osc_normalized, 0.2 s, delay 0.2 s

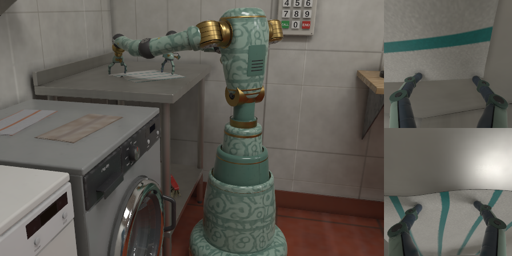R 455 139 910, -5 20 -98, -98 -21 0, 71, tips 0 -41 96, 0 40 97. L 563 365 910, 38 -3 -93, 8 100 0, 68, tips 0 39 96, 0 -40 97. Camera -1227 1028 1226, 81 -50 -31, -52 -85 1

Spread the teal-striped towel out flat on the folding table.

[0.010, 0.003, 0.008, 0.000, 0.000, 0.000, 1.00, 0.000, 0.131, -0.034, 0.000, -0.185, -0.080, -0.001, 0.000, 0.008, 0.000, 0.000, 0.000, 0.30, 0.000, -0.053, -0.004, 0.000, 0.077, -0.012]
